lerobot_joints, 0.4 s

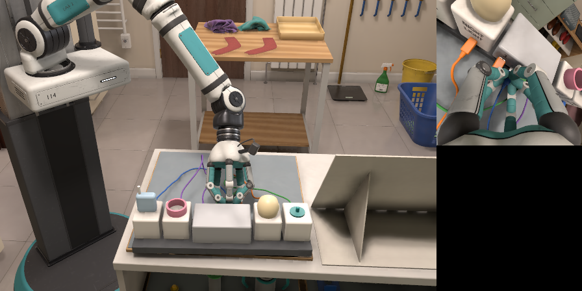R joints -23 52 88 111 -42 48, 733 122 913, 51 -46 -73, -80 -56 -21, 13, tips 0 -15 142, 10 -4 141, 6 9 141, -5 17 143, -14 -10 143. Torso joints 732. Base. Camera 1299 -414 1560, -64 56 -53, 67 75 0
{"j1.pos": -23.4, "j2.pos": 52.5, "j3.pos": 87.8, "j4.pos": 111.4, "j5.pos": -41.8, "j6.pos": 48.0, "grip.pos": 8, "thumb_x.pos": 0.0, "thumb_y.pos": -14.9, "thumb_z.pos": 142.0, "index_x.pos": 10.1, "index_y.pos": -3.9, "index_z.pos": 140.5, "middle_x.pos": 6.5, "middle_y.pos": 9.2, "middle_z.pos": 140.9, "ring_x.pos": -5.3, "ring_y.pos": 16.9, "ring_z.pos": 143.4, "little_x.pos": -13.6, "little_y.pos": -9.9, "little_z.pos": 143.5, "t1.pos": 732.5, "forward.pos": 0.0, "left.pos": 0.0, "turn_left.pos": 0.0}

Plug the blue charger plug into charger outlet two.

{"j1.pos": -22.9, "j2.pos": 52.7, "j3.pos": 87.3, "j4.pos": 111.5, "j5.pos": -41.7, "j6.pos": 47.4, "grip.pos": 0, "thumb_x.pos": 0.0, "thumb_y.pos": -11.5, "thumb_z.pos": 141.5, "index_x.pos": 5.6, "index_y.pos": -1.7, "index_z.pos": 138.8, "middle_x.pos": 3.7, "middle_y.pos": 5.0, "middle_z.pos": 139.4, "ring_x.pos": -3.2, "ring_y.pos": 4.8, "ring_z.pos": 138.7, "little_x.pos": -4.9, "little_y.pos": -1.0, "little_z.pos": 138.7, "t1.pos": 732.5, "forward.pos": 0.0, "left.pos": 0.0, "turn_left.pos": 0.0}
